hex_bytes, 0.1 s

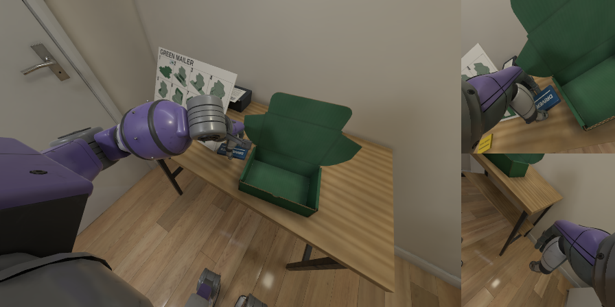R 413 454 -249, 0 100 0, 26 0 97, 31, tips 15 24 124, 20 70 126, 4 69 125, -12 70 122. L 11 381 315, 0 100 0, -40 0 -92, 40, tips 15 -17 124, 21 -73 125, 4 -72 125, -13 -71 121. Base. Head 25 52. Camera 1305, 0 79 62, 100 0 0

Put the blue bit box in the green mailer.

800800800800800800AC58008008008008008008008008008008008008E37FD803800800800BC8800800800800800800800800800800800800800800800800800
